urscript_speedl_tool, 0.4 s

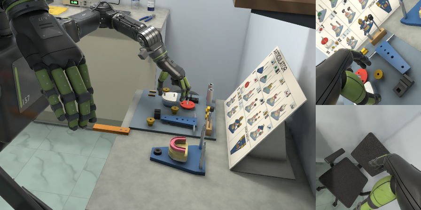R -128 265 458, 0 100 0, 73 0 -68, 96, tips 15 -12 123, 21 106 124, 4 106 125, -13 107 122, -28 104 102. L 88 563 1070, 0 100 0, -95 0 32, 67, tips 15 -6 125, 24 -88 126, 7 -88 125, -10 -40 66, -21 -39 60. Base. Camera 645, 3 49 87, 100 -7 0

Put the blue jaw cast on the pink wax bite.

speedl(in_tool([0.000, -0.001, 0.000, 0.00, 0.00, 0.00]), a=5) # right
rq_move(0) # right
set_thumb([0.000, 0.000, 0.000]) # right
set_index([0.000, 0.000, 0.000]) # right
set_middle([0.000, 0.000, 0.000]) # right
set_ring([0.000, 0.000, 0.000]) # right
set_little([0.000, 0.000, 0.000]) # right
speedl(in_tool([-0.124, 0.046, 0.009, 0.00, 0.01, -0.41]), a=5) # left
rq_move(77) # left
set_thumb([0.000, 0.000, 0.000]) # left
set_index([0.000, 0.000, 0.000]) # left
set_middle([0.000, 0.000, 0.000]) # left
set_ring([0.000, 0.000, 0.000]) # left
set_little([0.000, 0.000, 0.000]) # left
set_base([0.000, 0.000, 0.000])
